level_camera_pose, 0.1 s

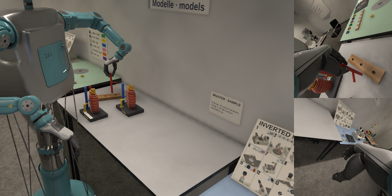R -301 574 777, 1 100 0, 97 -1 -25, 65, tips 15 7 125, 21 87 126, 4 87 125. L -246 558 1637, -1 100 0, 100 1 -5, 6, tips 15 -36 124, 21 -57 125, 4 -57 126. Base. Camera 750, 0 41 91, 100 0 0
R425644444501600500597499475065t500500500i500500500m500500500 L439639659499600500600501495006t500500500i500500500m500500500 B500500500

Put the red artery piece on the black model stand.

R425644444501600500597499476065t500501500i500499500 L442639657499600499599501483000t501492498i500504499m500504499
